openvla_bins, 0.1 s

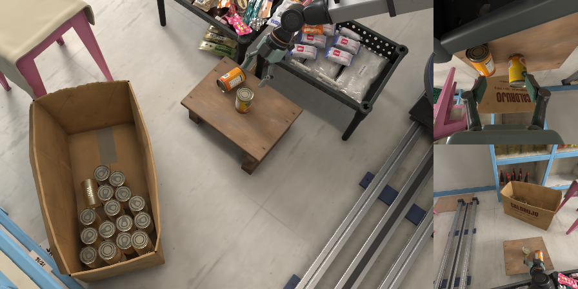R 116 -220 1462, -48 64 59, 61 73 -30, 75. Base. Camera 1484, 3 -40 -92

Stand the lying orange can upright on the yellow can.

123 124 130 132 133 126 200 128 128 128
